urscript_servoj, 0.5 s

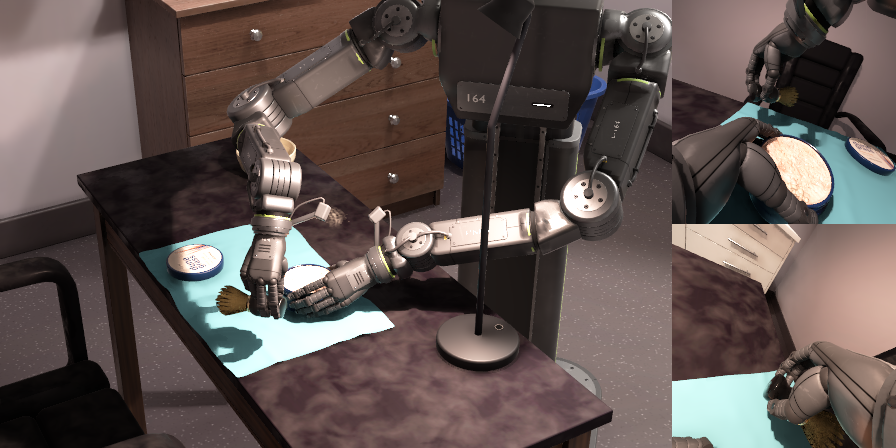R joints 26 54 -31 104 43 -65 32, 535 -312 80, -4 4 -100, 100 1 -4, 24, tips 12 21 104, 20 58 105, 5 55 104, -8 36 47, -18 35 43. L joints 51 -4 -98 73 -2 -19 131, 400 -294 36, -28 -81 -52, -95 32 0, 81, tips 14 14 101, 18 -92 103, 3 -91 105, -10 -89 102, -24 -84 87. Torso joints 682. Camera 1942 194 1104, -83 -24 -51, -27 96 -1
servoj([0.4539, 0.9508, -0.5450, 1.8098, 0.7562, -1.1414, 0.5630]) # right
rq_move(181) # right
set_thumb([0.012, 0.021, 0.104]) # right
set_index([0.020, 0.058, 0.105]) # right
set_middle([0.005, 0.055, 0.104]) # right
set_ring([-0.008, 0.036, 0.047]) # right
set_little([-0.018, 0.035, 0.043]) # right
servoj([0.8941, -0.0671, -1.7111, 1.2686, -0.0377, -0.3254, 2.2913]) # left
rq_move(0) # left
set_thumb([0.014, 0.014, 0.101]) # left
set_index([0.018, -0.092, 0.103]) # left
set_middle([0.003, -0.091, 0.105]) # left
set_ring([-0.010, -0.089, 0.102]) # left
set_little([-0.024, -0.084, 0.087]) # left
set_torso([0.682])

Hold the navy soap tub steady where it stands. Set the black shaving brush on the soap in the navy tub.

servoj([0.3920, 1.1410, -0.5053, 1.8504, 1.1993, -0.9911, 0.0390]) # right
rq_move(228) # right
set_thumb([0.015, 0.041, 0.098]) # right
set_index([0.019, 0.047, 0.102]) # right
set_middle([0.005, 0.047, 0.102]) # right
servoj([0.8934, -0.0687, -1.7116, 1.2663, -0.0384, -0.3255, 2.2908]) # left
rq_move(9) # left
set_thumb([0.010, 0.006, 0.102]) # left
set_index([0.018, -0.083, 0.106]) # left
set_middle([0.003, -0.087, 0.105]) # left
set_ring([-0.010, -0.085, 0.103]) # left
set_little([-0.024, -0.084, 0.088]) # left
